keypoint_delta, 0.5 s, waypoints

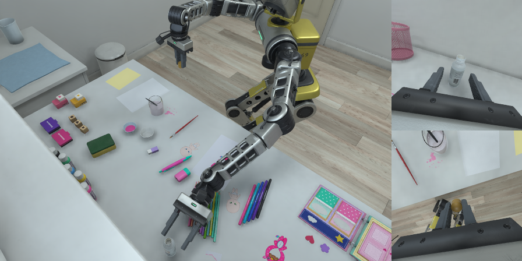R -71 672 968, 0 100 0, -67 0 74, 24. L -69 785 266, -55 23 -80, -82 0 57, 60. Camera 837, -1 76 65, 100 1 0

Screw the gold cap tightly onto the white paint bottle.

R500500500496500504504500496 L485504478
